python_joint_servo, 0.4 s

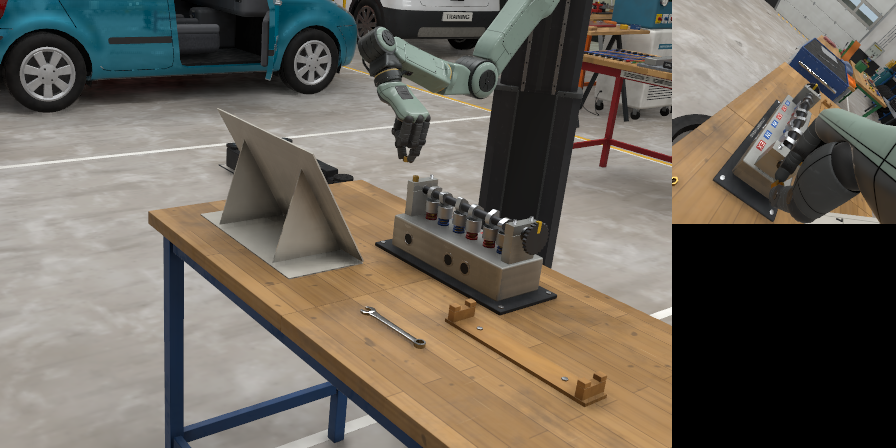R joints 41 35 77 39 -108 -78, 592 -287 1064, 0 -1 -100, 64 77 -1, 0, tips 19 42 148, 22 68 150, 8 54 76, -13 52 67. Torso joints 801. Base. Camera 2388 -58 1549, -92 -20 -35, -23 97 7
arm.servo_j([0.719, 0.608, 1.340, 0.678, -1.878, -1.356])
arm.gripper.move(0.000)
arm.move_thumb(0.019, 0.042, 0.148)
arm.move_index(0.022, 0.068, 0.150)
arm.move_middle(0.008, 0.054, 0.076)
arm.move_ring(-0.013, 0.052, 0.067)
torso.move(0.801)
base.move(0.000, 0.000, 0.000)

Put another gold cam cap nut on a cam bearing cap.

arm.servo_j([0.606, 0.681, 1.231, 0.687, -1.941, -1.491])
arm.gripper.move(0.001)
arm.move_thumb(0.023, 0.057, 0.143)
arm.move_index(0.024, 0.053, 0.145)
